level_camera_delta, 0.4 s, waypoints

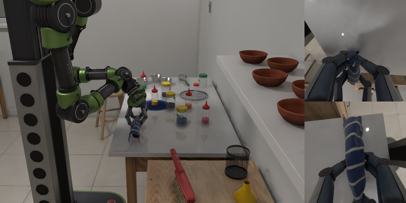R -84 671 1373, -2 89 -46, -100 -1 3, 9, tips 0 -13 145, 12 14 146, -12 13 146. L -82 676 1472, -1 89 -46, 100 0 -3, 0, tips 0 7 143, 12 -8 145, -12 -8 145. Base. Camera 728, 0 37 93, 100 1 0

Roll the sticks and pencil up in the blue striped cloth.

R500500500500500500499t500500500i500500500m500500500 L500500500t500498499i500501499m500501499 B500500500
